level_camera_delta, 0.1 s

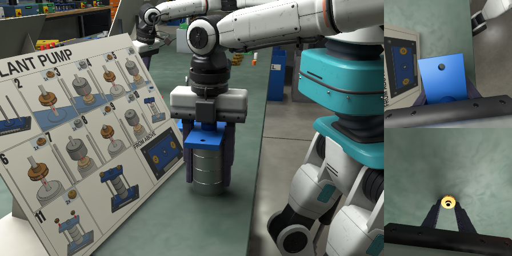R -199 346 1359, -22 97 12, -47 0 -88, 40. L 29 337 632, 0 100 0, 98 0 -21, 58. Base. Camera 363, 0 36 93, 100 0 0

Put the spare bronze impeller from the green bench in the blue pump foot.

R500500500500500500520 L500498500500500500490 B500500500
